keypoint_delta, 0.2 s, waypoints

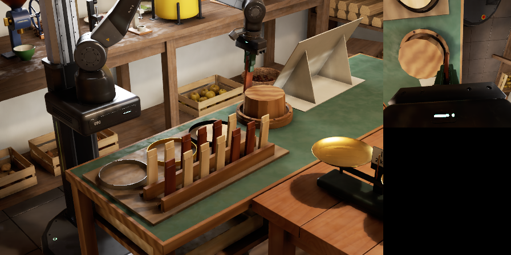R 184 762 1985, -6 100 6, -65 -9 75, 9. Base. Camera 936, -2 45 89, 100 4 0

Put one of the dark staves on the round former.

R502535496494500506506501492 B500500500
